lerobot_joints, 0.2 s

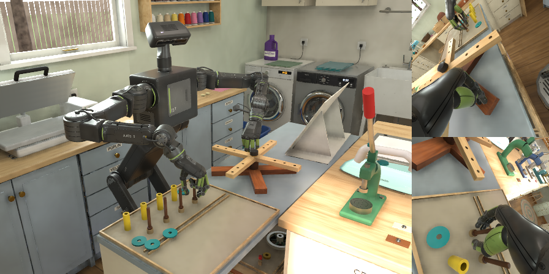R joints 76 83 -81 111 85 -54 -6, 438 -367 48, -3 -12 -99, 84 54 -9, 25, tips 15 27 124, 24 67 125, 6 67 125, -10 40 66, -21 39 59. L joints 83 46 -93 113 93 -48 -18, 412 68 30, 2 -1 -100, -17 99 -1, 0, tips 15 -70 110, 19 -35 118, 5 -40 119, -12 -49 120, -28 -53 110. Torso joints 405. Base. Camera 1088 -1209 663, -54 76 -36, 82 57 -2
{"right_j1.pos": 76.2, "right_j2.pos": 83.2, "right_j3.pos": -80.9, "right_j4.pos": 111.4, "right_j5.pos": 84.9, "right_j6.pos": -54.0, "right_j7.pos": -5.8, "right_grip.pos": 26, "right_thumb_x.pos": 15.0, "right_thumb_y.pos": 27.0, "right_thumb_z.pos": 124.1, "right_index_x.pos": 23.6, "right_index_y.pos": 67.0, "right_index_z.pos": 124.9, "right_middle_x.pos": 6.2, "right_middle_y.pos": 67.2, "right_middle_z.pos": 125.1, "right_ring_x.pos": -9.8, "right_ring_y.pos": 40.4, "right_ring_z.pos": 65.8, "right_little_x.pos": -21.1, "right_little_y.pos": 38.8, "right_little_z.pos": 59.4, "left_j1.pos": 83.4, "left_j2.pos": 46.5, "left_j3.pos": -93.2, "left_j4.pos": 112.5, "left_j5.pos": 92.9, "left_j6.pos": -47.9, "left_j7.pos": -18.2, "left_grip.pos": 0, "left_thumb_x.pos": 14.6, "left_thumb_y.pos": -70.4, "left_thumb_z.pos": 109.9, "left_index_x.pos": 19.4, "left_index_y.pos": -35.1, "left_index_z.pos": 118.2, "left_middle_x.pos": 5.2, "left_middle_y.pos": -40.1, "left_middle_z.pos": 119.0, "left_ring_x.pos": -11.9, "left_ring_y.pos": -48.5, "left_ring_z.pos": 119.9, "left_little_x.pos": -27.8, "left_little_y.pos": -52.8, "left_little_z.pos": 109.6, "t1.pos": 405.5, "forward.pos": 0.0, "left.pos": 0.0, "turn_left.pos": 0.0}

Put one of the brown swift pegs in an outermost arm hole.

{"right_j1.pos": 75.5, "right_j2.pos": 84.3, "right_j3.pos": -80.6, "right_j4.pos": 109.8, "right_j5.pos": 90.4, "right_j6.pos": -50.9, "right_j7.pos": -9.5, "right_grip.pos": 26, "right_thumb_x.pos": 14.9, "right_thumb_y.pos": 27.1, "right_thumb_z.pos": 124.1, "right_index_x.pos": 23.5, "right_index_y.pos": 67.7, "right_index_z.pos": 125.0, "right_middle_x.pos": 6.2, "right_middle_y.pos": 67.1, "right_middle_z.pos": 125.1, "right_ring_x.pos": -9.8, "right_ring_y.pos": 40.4, "right_ring_z.pos": 65.9, "right_little_x.pos": -21.0, "right_little_y.pos": 38.8, "right_little_z.pos": 59.5, "left_j1.pos": 82.9, "left_j2.pos": 46.5, "left_j3.pos": -93.5, "left_j4.pos": 112.0, "left_j5.pos": 93.2, "left_j6.pos": -48.1, "left_j7.pos": -18.5, "left_grip.pos": 0, "left_thumb_x.pos": 19.5, "left_thumb_y.pos": -76.8, "left_thumb_z.pos": 105.6, "left_index_x.pos": 18.6, "left_index_y.pos": -29.0, "left_index_z.pos": 114.4, "left_middle_x.pos": 5.4, "left_middle_y.pos": -39.5, "left_middle_z.pos": 118.4, "left_ring_x.pos": -12.4, "left_ring_y.pos": -51.7, "left_ring_z.pos": 121.8, "left_little_x.pos": -27.7, "left_little_y.pos": -53.6, "left_little_z.pos": 109.6, "t1.pos": 405.3, "forward.pos": 0.0, "left.pos": 0.0, "turn_left.pos": 0.0}
